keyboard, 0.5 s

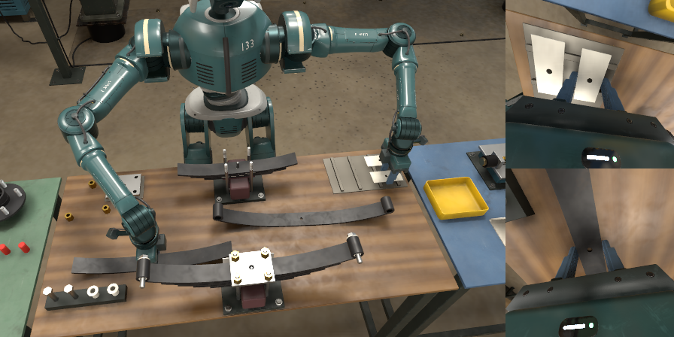R -264 991 485, 0 100 0, -12 0 99, 45. L 450 981 788, 0 100 0, 12 0 -99, 44. Base. Camera 1004, 1 77 64, 100 -1 0

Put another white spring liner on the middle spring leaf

R> x10 L> a32 r75 s3 x10
